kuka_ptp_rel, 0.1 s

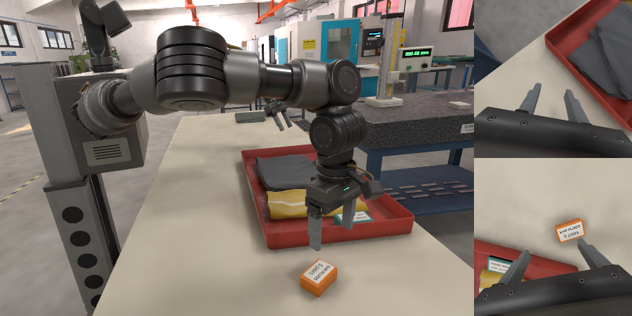R joints 120 58 -134 79 -75 19 -5, 509 -571 95, 0 0 -100, -93 -38 -1, 92. L joints 102 24 -113 65 -47 22 -101, 728 173 114, 29 -41 -87, -88 -47 -8, 46. Torso joints 645. Base. Camera 234 -990 444, 20 91 -35, 97 -24 -7

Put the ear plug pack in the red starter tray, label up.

R: PTP_REL {A1 0.05, A2 1.66, A3 -0.42, A4 0.67, A5 0.39, A6 -0.90, A7 -2.39}
L: PTP_REL {A1 -0.02, A2 -0.04, A3 -0.01, A4 -0.07, A5 0.00, A6 0.03, A7 -0.02}
